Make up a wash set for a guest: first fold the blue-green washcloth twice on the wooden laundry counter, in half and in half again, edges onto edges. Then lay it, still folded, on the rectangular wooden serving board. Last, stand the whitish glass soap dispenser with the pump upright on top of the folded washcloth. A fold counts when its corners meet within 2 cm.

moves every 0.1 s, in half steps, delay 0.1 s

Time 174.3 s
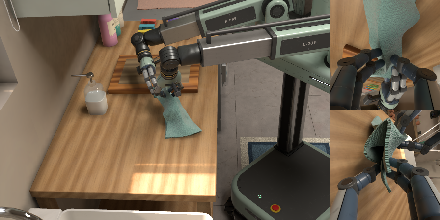C538 R472741584525541412477414453008t500484646i512512648m488506648e482709637 L485734569492590543407508465011t500518645i512487646m488493648e516680547

Rt500510497i500490497m500495497
Rt500513496i500488496m500493496
Rt500513495i500488495
Ri500488495
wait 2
R503500501499500503500 L503504501t500496498i500500499m500503498
R502498499499498505500 L503506501t500508500i500488501m500487500
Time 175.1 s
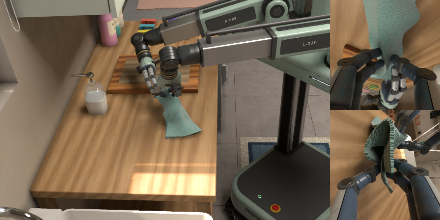C538 R472741584525541412478414453006t500486646i512511648m488506647e482709637 L485735569492590543407508465012t500518645i512487646m488492648e516680547

R503498501497498511500 L503508501t500517500i500479500m500478499
R503498501496496516500 L503508501t500518500i500480500m500476499
R502496503493494525500 Lt500512500m500481499
R501494506492492530500 L501502502t500505500m500490499
R500490509490490535500 L499496503
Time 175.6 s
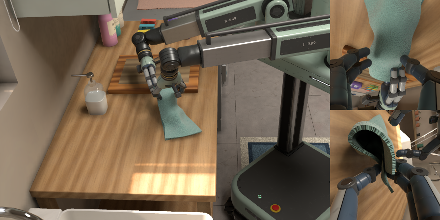C538 R471740584523541412490411456005t500486646i512510648m488507647e484709637 L485736570492590544407508465055t500537645i512465647m488465647e516681547

R500488512491488540500 L495492503m500499500
R498484513490486543500 L491486505
R497484515490486543500 L488480507
R497484515490486543500 L483478510
R497484515490486543500 L478478510
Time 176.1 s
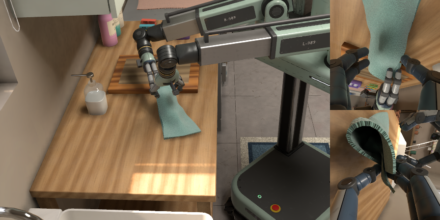C538 R470737587519541411521410463005t500486646i512509648m488506647e485706640 L482733571492590543407508465056t500537645i512464647m488464647e514678548

R498486513492486542500 L476482511
R500486512492484539500 L477486508
R500490509494486533500 L481490506
R501494506494488526500 L486494503
R502496503496492516500 L492496502
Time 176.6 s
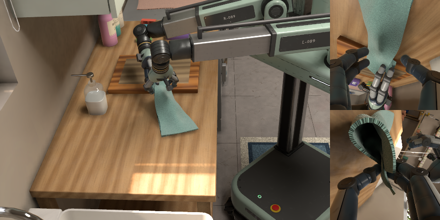C538 R470735589517541410548417472004t500486646i512509648m488506647e485704642 L477730573492590543407509465056t500537645i512464647m488464647e509676549

R503498501498496508500
hold
hold
L498516504503498498500t500503500i500497500m500497500
L492530509507500496500
L491546517510500494500
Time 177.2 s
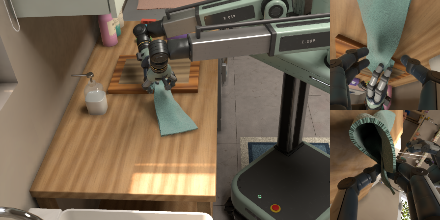C538 R470734590517540410551418473004t500486646i512509648m488506647e485704642 L476731573492589544407509465059t500538645i512463647m488463647e507678549

L496554521513504490500
L505554520514504488500
L515548519514504485500
L524534514512504484500
L531520510509504483500
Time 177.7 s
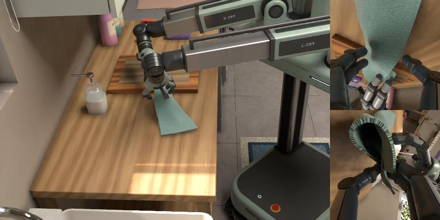C538 R470734590517540410551418473004t500486646i512509648m488506647e485704642 L476741577501585552407520468061t500540645i512461647m488461647e503688549

L531506505505504485500
L525498504504504486500
L517496502
hold
hold
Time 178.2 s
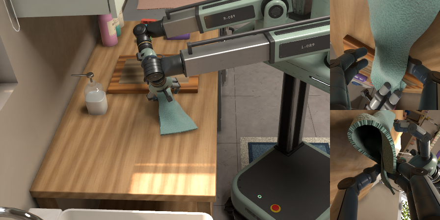C538 R470734589518540410551418473004t500486646i512509648m488506647e485704642 L481742579510583555409530472062t500540645i512461647m488461647e502690548

hold
hold
R503500501500498504500 L502498499499502503500t500495500i500505500m500505500
R504500500499498507500 L501498497
R504498500499498507500 L498498497t500495500i500505500m500505500
R504498500499496507500 L498498497499500503500t500495500i500505500m500505500
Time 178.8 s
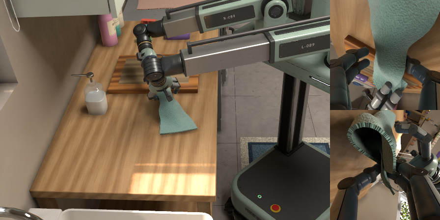C538 R470734590517541410553420474004t500486646i512509648m488506647e486704642 L481741578510583555408529472053t500536645i512465647m488466647e502689548

R504498500498496508500 L498496497t500495500i500505500m500505500
R504500500498496508500 L498496497499498503500t500495500i500505500m500505500
R504500500498496508500 L498496497499498503500t500495500i500505500m500505500
R504500500499496507500 L498496497500498504500t500495500i500505500m500505500
R504500500499496507500 L496496498t500495500i500505500m500505500
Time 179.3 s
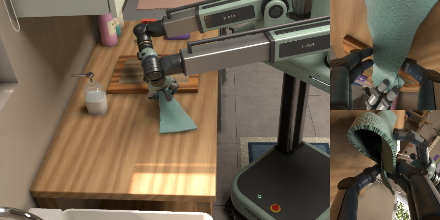C538 R470734590518541410559423476004t500486646i512509648m488506647e486704642 L480740578508583555408527471038t500528646i512473647m488474647e502688548

R504498500499496510500 L496496498500500504500t500495500i500505500m500505500
L498496497499500503500t500495500i500505500m500505500
R504498500498498508500 L499496498499500503500t500495500i500505500m500505500
R504498500498498508500 L499496498499498503500t500494500i500505500m500505500
R504500500498496508500 L498498497499498503500t500494500i500506500m500506500
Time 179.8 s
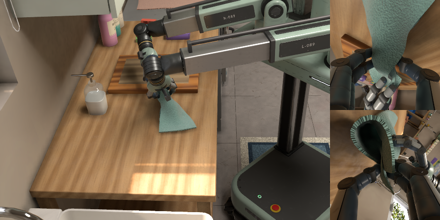C538 R470734590517541410563426478004t500486646i512509648m488506647e486704642 L479740577506584554408525471028t500523646i512479647m488479647e502687548

R505500501499496510500 L498498497499498503500t500493500i500506500m500506500
R505500501499496507500 L498500497499500503500t500495499i500506499m500507499
R504500500499496507500 L498502497499500503500t500498499i500507499m500508499
R504498500499496507500 L498502497500500504500i500507499m500503499
R504498500498496508500 L498502497500498504500i500507499
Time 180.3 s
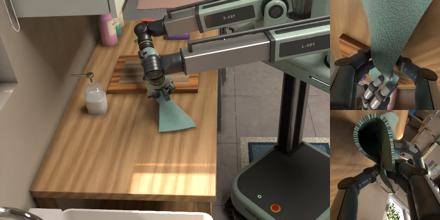C538 R471734590517541410568429481004t500486646i512509648m488506647e487703642 L478740577504584554407523471025t500524647i512484647m488481648e502687547

R504498500498496508500 L498502497i500507500
L499502498i500507499
Li500508499
L502500499498500501500t500493498i500505498m500505499
L502500499t500489497i500507497m500507498
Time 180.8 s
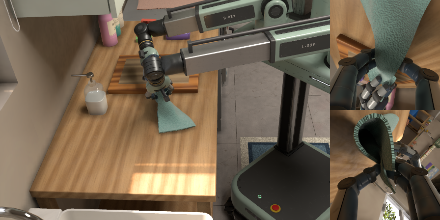C538 R471733590518541410570431483004t500486646i512509648m488506647e487703642 L477740576503584554407522470024t500525647i512486648m488481648e502688547

Lt500486495i500509496m500510497
Lt500486495
hold
Li500505498
Lt500494498
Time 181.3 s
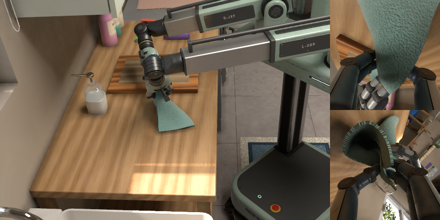C538 R471733590518541410570431483004t500486646i512508648m488506647e487703642 L477740576502584554407522470010t500516644i512492645m488486646e502687547

Li500504499
hold
Lm500505498
hold
hold
Lt500493498
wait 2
Li500505499m500505499
hold
R504500495501500502500 L499500503501500502500t500500499i500497500m500498500
R506500490 L496502505500498504500t500514500i500480501m500484501
R504500491502500499500 L495502503499496505500t500524501i500471501m500474501
R504500495501502497500 L496500500499494507500t500523501i500473501m500475500
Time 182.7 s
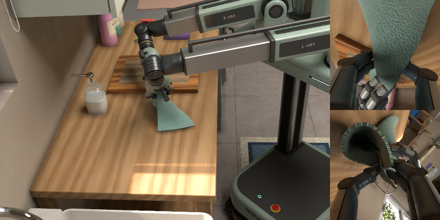C538 R471733589517541411571431482004t500486646i512508647m488506647e487703641 L476740577501584554407520469036t500528645i512477647m488474647e503687548

R503498501502504492500 L496498498499494507500i500482499m500485499
R502496503502506487500 L495498496499494507500i500491499
R501496506502508483500 L495496496498492508500
R499498510504510479500 L496492493497492511500
R499498514505512476500 L498484492495492512500
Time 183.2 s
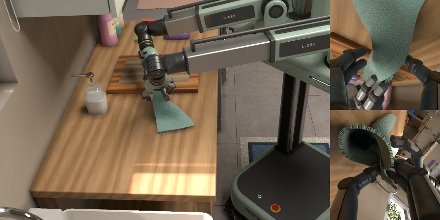C538 R471733589517541410563425478004t500486646i512508647m488506647e487703642 L474739576493585552408515464066t500542646i512459647m488459646e505687548

R498500517506512474500 L499476489493492511500
R496502521505514469500 L498466488492492507500
R494504522506514467500 L498456485490492503500
R493506525506516467500 L501448481491492500500
R493510527506516467500 L504442479491492496500
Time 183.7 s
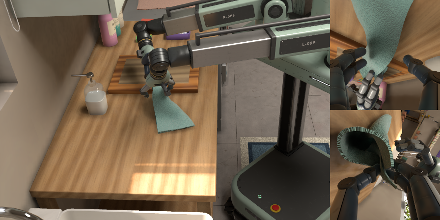C538 R470733594517541410542415469004t500487646i512508647m488506647e485703646 L473732573486587547410508458066t500542646i512459646m488459646e508679548

R491512528506516467500 L507438475493492495500
R488516528506514467500 L509438472493492495500
R487518526507514468500 L513440467494492494500
R487518526507514468500 L517444465494492494500
R489518525507514473500 L519454464495492491500
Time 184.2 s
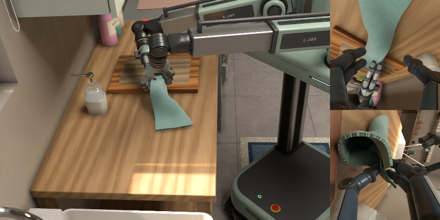C538 R467736599517541410517409462003t500487646i512508647m488506647e482706650 L475719567487590542413510452066t500542646i512459646m488459646e509667546

R490516522505512476500 L521462465497492490500
R491516517503508482500 L521472468500492488500
R494514513503506485500 L522480469500492488500
R496512509503504489500 L517488474501492490500
R498508508502504492500 L514496480501492493500
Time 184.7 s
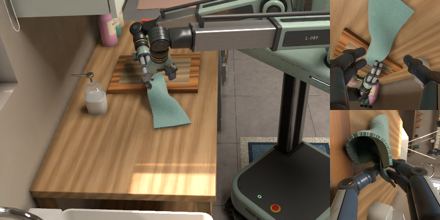C538 R464740603518541411502409459003t500487646i512508647m488506647e480708653 L479713560492591540417516447066t500542646i512459646m488459646e510661541

L510500490501494495500
hold
hold
hold
hold
R503492501e486498503 L502492499e485492502
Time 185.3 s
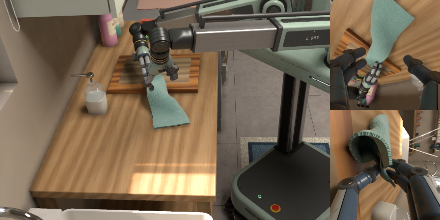C538 R464740604517541411500409458003t500487646i512508647m488506647e479709654 L480713559493591541418518445066t500542646i512459646m488459646e510661539

R503478501e486484503 L502476499e483478503
R503464501e486470503 L503462501e485464502
R502460499e488466502 L504462500e486462503
R502470499 L504472500
hold
